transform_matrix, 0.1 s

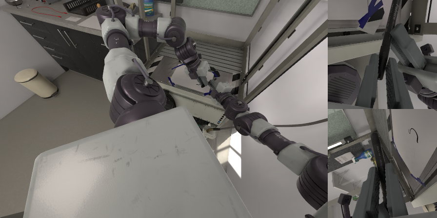R 488 397 116, 17 96 -22, -13 -19 -97, 12. L 438 377 125, 50 -35 -79, 37 -74 56, 14. Camera 79 68 568, 18 48 -86, 93 -36 0
right matrix: 0.977 -0.130 0.171 0.488 -0.194 -0.194 0.962 0.397 -0.091 -0.972 -0.215 0.116; gripper: 0.012
left matrix: 0.784 0.369 0.500 0.438 0.572 -0.743 -0.348 0.377 0.243 0.558 -0.793 0.125; gripper: 0.014

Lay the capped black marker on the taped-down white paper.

right matrix: 0.977 -0.129 0.169 0.488 -0.192 -0.194 0.962 0.396 -0.092 -0.972 -0.214 0.116; gripper: 0.000
left matrix: 0.782 0.370 0.502 0.445 0.573 -0.743 -0.346 0.380 0.245 0.558 -0.793 0.125; gripper: 0.000
